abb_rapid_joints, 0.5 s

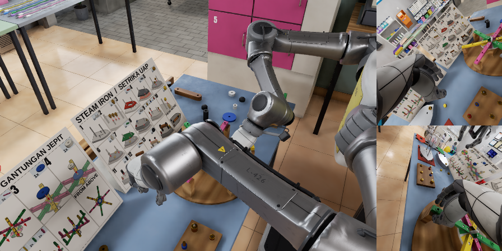R joints 95 10 -88 118 44 -63 82, 380 280 96, 0 4 -100, 51 86 4, 31, tips 15 27 134, 25 74 135, 7 74 135, -11 43 71. L joints 109 120 -102 119 110 -55 -6, 483 533 244, 0 0 -100, -92 40 0, 32, tips 15 -27 134, 25 -75 135, 7 -75 135, -11 -44 71. Torso joints 625. Base. Camera 205 849 804, 38 -65 -66, -87 -48 -2
T_ROB_R: MoveAbsJ [94.9,9.9,-87.8,117.8,44.5,-63.1,82.3], vmax, fine, tool0;
T_ROB_R: g_MoveTo 31.0;
T_ROB_R: Set_thumb [14.7,26.9,133.9];
T_ROB_R: Set_index [25.4,74.0,135.4];
T_ROB_R: Set_middle [6.8,74.2,135.2];
T_ROB_R: Set_ring [-10.7,43.3,70.9];
T_ROB_L: MoveAbsJ [108.7,119.5,-101.6,118.9,109.8,-55.4,-6.3], vmax, fine, tool0;
T_ROB_L: g_MoveTo 32.2;
T_ROB_L: Set_thumb [14.6,-26.5,134.2];
T_ROB_L: Set_index [25.3,-74.8,135.1];
T_ROB_L: Set_middle [6.7,-75.2,135.4];
T_ROB_L: Set_ring [-10.8,-43.6,71.4];
Set_torso [625.0];
Set_base [0.0,0.0,0.0];

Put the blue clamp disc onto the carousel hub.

T_ROB_R: MoveAbsJ [96.4,10.8,-86.0,118.6,46.9,-63.6,81.8], vmax, fine, tool0;
T_ROB_R: g_MoveTo 53.0;
T_ROB_R: Set_thumb [12.5,14.6,133.9];
T_ROB_R: Set_index [25.4,86.7,135.4];
T_ROB_R: Set_middle [6.8,86.9,135.2];
T_ROB_R: Set_ring [-10.7,43.4,71.4];
T_ROB_L: g_MoveTo 32.1;
T_ROB_L: Set_thumb [14.4,-25.8,134.2];
T_ROB_L: Set_index [25.3,-74.0,135.1];
T_ROB_L: Set_middle [6.7,-75.6,135.4];
T_ROB_L: Set_ring [-10.8,-43.6,71.5];
Set_base [0.0,0.1,0.0];
